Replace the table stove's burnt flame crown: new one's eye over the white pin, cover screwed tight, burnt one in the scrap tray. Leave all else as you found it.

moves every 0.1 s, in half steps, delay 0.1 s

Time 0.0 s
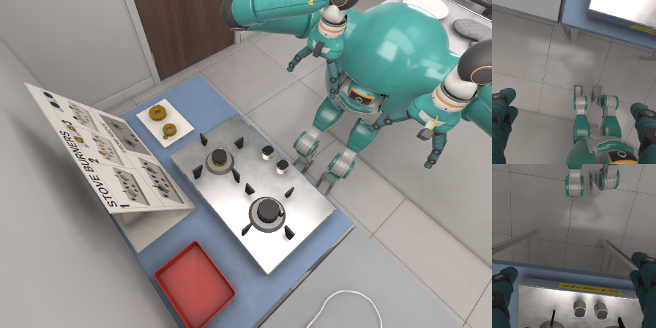C561 R555628390500600500579500438126t500425646i512574647m488574647e500605427 L602626336500600500421500562126t500575645i512426647m488426647e662602309

hold
B504499502
B513498508
B525496517
B538494524
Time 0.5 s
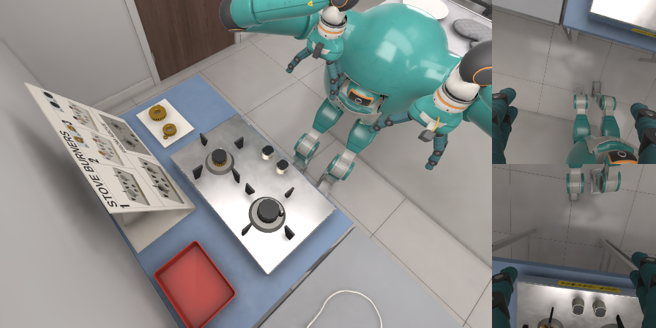C561 R553628387500600500580500440126t500425646i512574647m488574647e499605424 L601626334500600500420500561126t500575645i512426647m488426647e662602308

B548492530
B555491535
B559491538
B561491539
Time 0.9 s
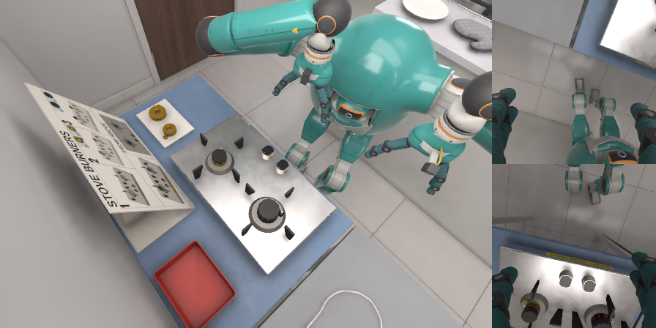C561 R542628364500600500585500448126t500425646i512574647m488574647e486605398 L596626315500600500415500553126t500575645i512426647m488426647e659602297

B560491539
B556492536
B549493531
B539494526
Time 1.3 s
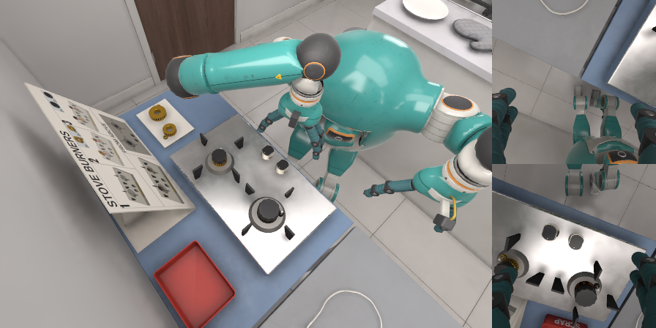C561 R533628335500600500591500458126t500425646i512574647m488574647e473605363 L591626293500600500409500542126t500575645i512426647m488426647e657602283

B528495519
B516497511
hold
hold
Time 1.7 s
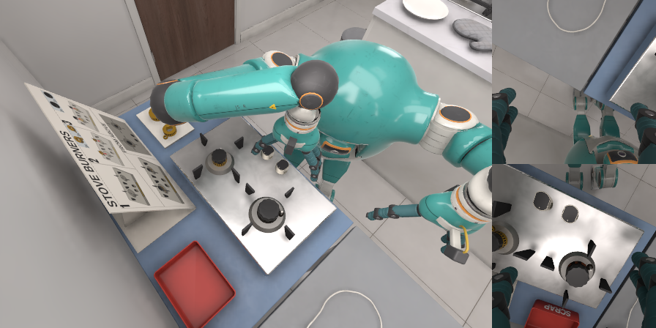C561 R530628322500600500593500462126t500425646i512574647m488574647e468605344 L591626284500600500407500538126t500575645i512426647m488426647e657602275

B500500500
E486500
E459500
E426500
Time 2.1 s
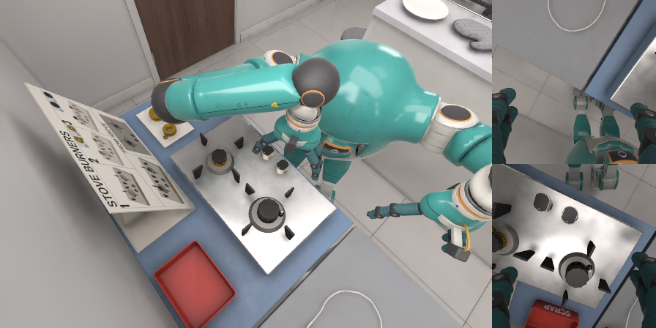C561 R531628323500600500593500462126t500425646i512574647m488574647e468605344 L591626284500600500407500538126t500575645i512426647m488426647e657602275

E398500
E386500
E391500
E414500
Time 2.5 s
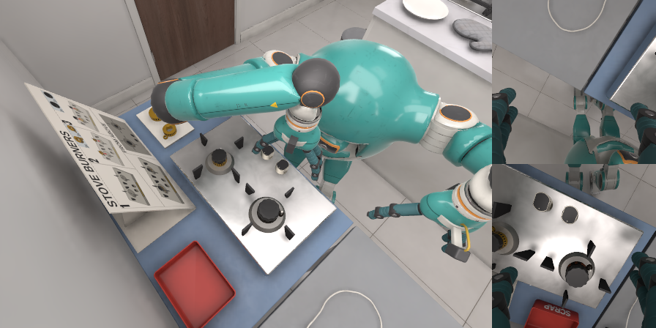C561 R531628323500600500593500462126t500425646i512574647m488574647e468605344 L591626284500600500407500538126t500575645i512426647m488426647e657602275

E448500
hold
hold
hold
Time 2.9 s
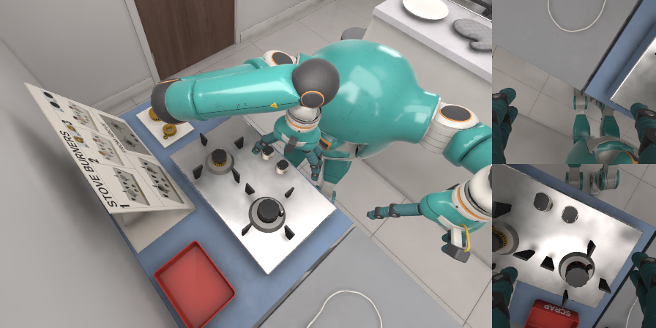C561 R531628323500600500593500462126t500425646i512574647m488574647e468605344 L591626284500600500407500538126t500575645i512426647m488426647e657602275

hold
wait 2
R489500505 L491504503500512500500t500495500i500505500m500505500e494494501
R475502512e478492533 L478508507500528500500t500488500i500512500m500512500e489484502
R446504526e453484574 L451514515500554500500t500488500i500512500m500512500e472468505
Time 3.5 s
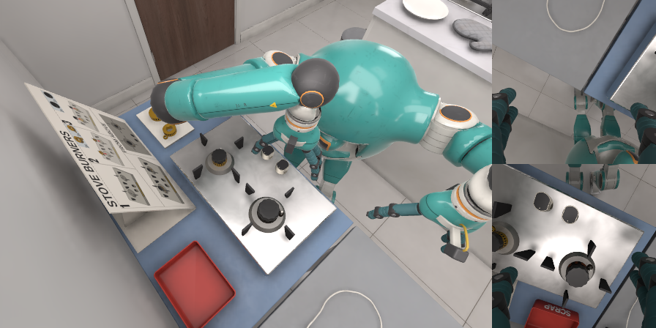C561 R530628323500600500593500462126t500425646i512574647m488574647e468605344 L591626284500600500409500541126t500574646i512427647m488427647e656602275

R417506541e438496603 L425522522500580500500t500490500i500511500m500511500e452454507
R396510551e436514621 L409526528500592500500t500493500i500511500m500511500e431464502
R387512554 L402528528500598500500t500495500i500511500m500511500e411490493
R387510554 L402532528501600503500t500495500i500511500m500511500e401514489
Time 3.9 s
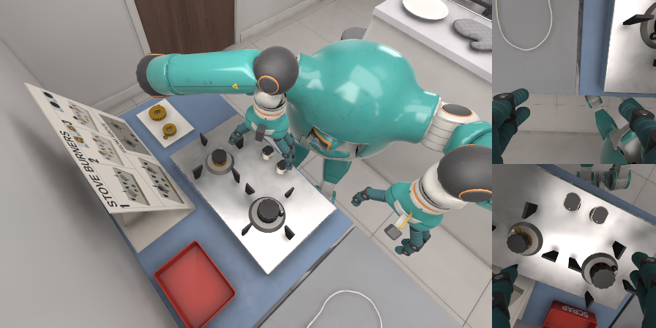C561 R513630332500600500593500462126t500425646i512574647m488574647e456605365 L576631289501600500443500582101t500560646i512442647m488442647e646594276

R389508554 L402534531501598503500t500494500i500511500m500511500e400516495
R391506555 L401534530499598502500t500492500i500504500m500504500e403508505
R394506557 L401536530500598500500t500492500i500504500m500504500e400510512
R409506550 L401536532500600500500t500491500i500504500m500504500
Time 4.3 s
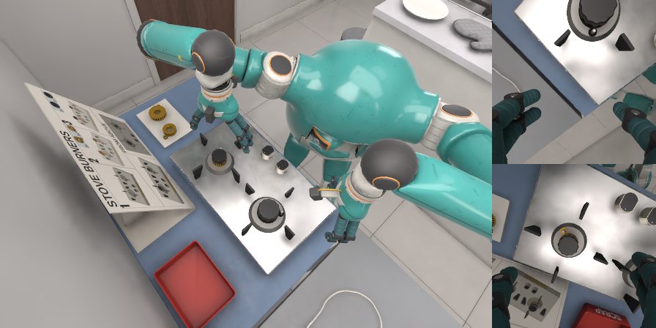C561 R489632344501600500593499462126t500425646i512574647m488574647e450606399 L554638295500600500515500599082t500553646i512454647m488454647e624597276

R428504539 L403534534501600503500t500501500i500501500m500501500
R458502523 L408526530501596503500t500497500i500506500m500506500
R484500509 L418522525499588502500t500500499i500502500m500502500
L444518515499564502500t500496500
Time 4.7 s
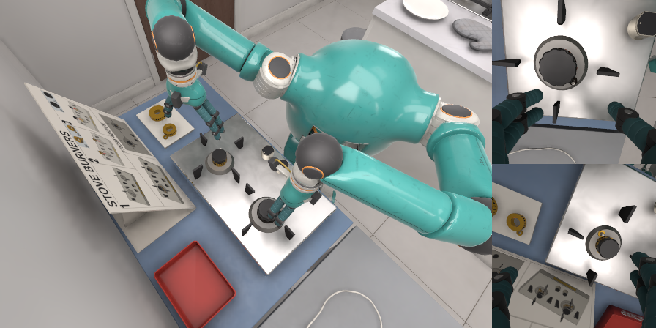C561 R473633352500600500593500462126t500425646i512574647m488574647e457601420 L532645302501600500579499562074t500548646i512457647m488457647e602603280

L471516507500538500500t500496500
L491508503502518501500t500493499i500505499m500505499
Lt500498500i500499500m500499500
L501500498499500502500i500499500m500499500
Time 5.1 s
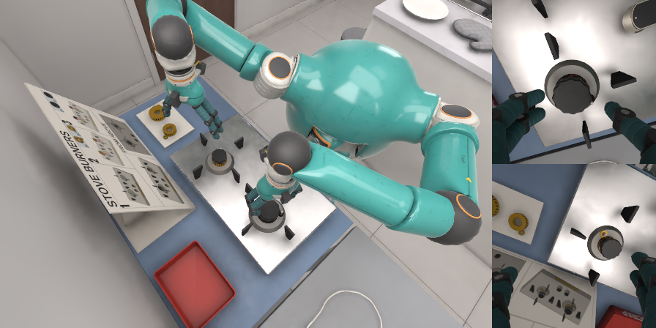C561 R473633353500600500593500462126t500425646i512574647m488574647e457601421 L524648305501600500595499532066t500543646i512460647m488460647e594606284

hold
hold
L499502497500502500500
L498506496500508500500
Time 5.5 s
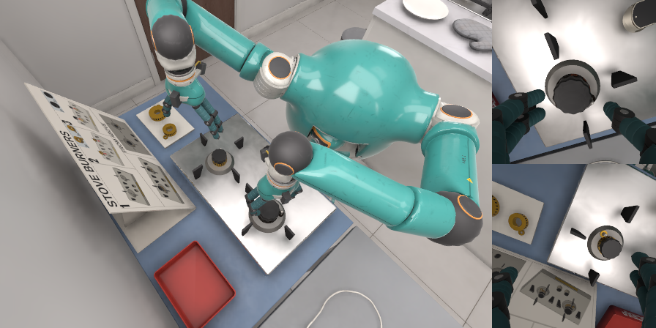C561 R473633353500600500593500462126t500425646i512574647m488574647e457601420 L524648305500600500595500532067t500543646i512459647m488459647e594606283

L498516496500514500500
L501524496500520500500
L501530496500520500500
L501530498500518500500
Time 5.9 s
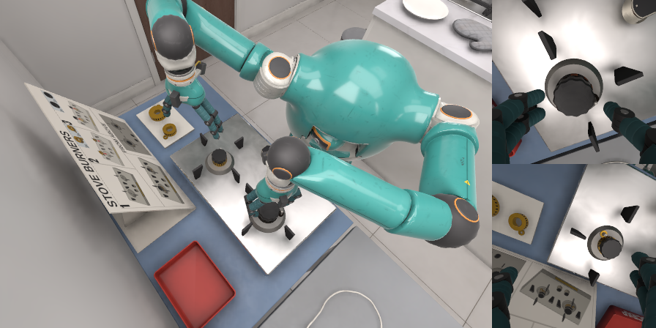C561 R473633353500600500593500462126t500425646i512574647m488574647e457601420 L524652304500600500598500522067t500543646i512459647m488459647e594608283

L500522500500512500500
L500512500
hold
hold
